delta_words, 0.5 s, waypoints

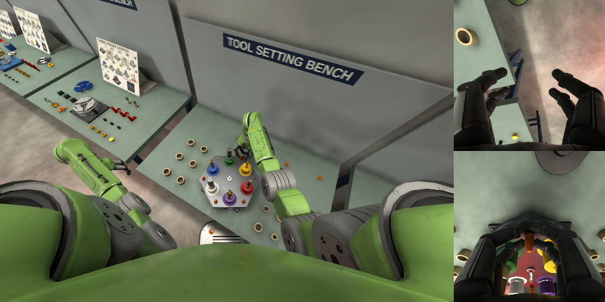R 94 767 414, -9 98 -15, 86 0 -50, 0, tips 18 -7 143, 18 3 141, -18 13 145, -18 -14 145. L -534 707 260, 0 100 0, -71 0 -71, 71, tips 18 43 146, 18 -43 147, -18 -43 147, -18 43 147. Base. Head 0 60. Camera 868, 0 87 50, 100 0 0

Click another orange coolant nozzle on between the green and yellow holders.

R right 2 down 10 away 2 tipaway 0t500514493i500481489m500469483r500531484 L right 0 open 1i500500500m500500500r500500500 B500500500
